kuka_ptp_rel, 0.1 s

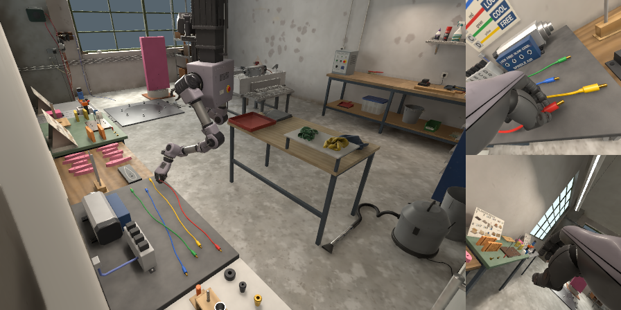R joints 0 1 128 0 -50 0, 538 -275 385, 66 -1 -75, 75 1 66, 37, tips 15 21 125, 23 73 125, 5 73 125, -11 40 66, -27 38 59. L joints -37 0 104 -40 -65 102, 186 373 42, 6 -1 -100, -11 -99 0, 8, tips 14 -33 124, 21 -57 125, 5 -55 125, -12 -41 59, -27 -38 54. Torso joints 638. Base. Camera -829 1405 989, 38 -79 -48, -90 -44 1

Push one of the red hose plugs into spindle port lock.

R: GRIP(37.5)
L: PTP_REL {A1 0.45, A2 -0.65, A3 0.45, A4 0.21, A5 -3.35, A6 2.97}
L: GRIP(0.0)
